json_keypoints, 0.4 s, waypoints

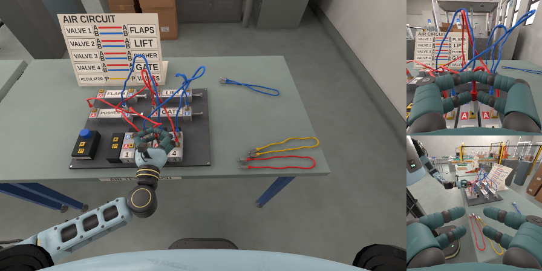R 369 -461 1183, 23 94 -26, 97 -23 0, 25, tips 19 -21 109, 19 21 109, -19 21 109, -19 -21 109. L 459 145 991, 100 -1 -3, -1 -100 0, 0, tips 19 6 109, 19 -7 109, -19 -10 107, -19 11 108. Base. Head 0 57. Camera 121 -2 1478, 54 0 -84, 0 -100 0
{"right": {"points": [342.3, -573.9, 1213.9, 347.3, -455.9, 1182.7, 391.5, -466.6, 1182.5], "thumb": [18.6, -20.7, 109.1], "index": [18.6, 21.0, 109.1], "middle": [-18.6, 21.2, 109.1], "ring": [-18.6, -21.0, 109.4]}, "left": {"points": [339.0, 145.8, 993.7, 458.9, 135.1, 990.6, 459.0, 155.1, 990.5], "thumb": [18.6, 5.7, 108.9], "index": [18.6, -6.9, 109.2], "middle": [-18.6, -10.3, 106.6], "ring": [-18.6, 10.7, 107.8]}, "base": [0.0, 0.0, 0.000], "head": [0.000, 0.997]}

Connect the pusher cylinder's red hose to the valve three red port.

{"right": {"points": [342.6, -573.5, 1214.1, 347.4, -455.5, 1182.9, 392.0, -466.2, 1182.8], "thumb": [18.6, -20.7, 109.2], "index": [18.6, 21.7, 108.7], "middle": [-18.6, 22.0, 109.4], "ring": [-18.6, -22.1, 109.3]}, "left": {"points": [366.5, 142.8, 959.5, 486.5, 135.1, 953.1, 486.1, 155.4, 953.0], "thumb": [18.6, -3.6, 101.0], "index": [18.6, 6.8, 97.1], "middle": [-18.6, 0.1, 99.1], "ring": [-18.6, -0.8, 98.8]}, "base": [0.0, 0.1, 0.000], "head": [-0.002, 0.996]}
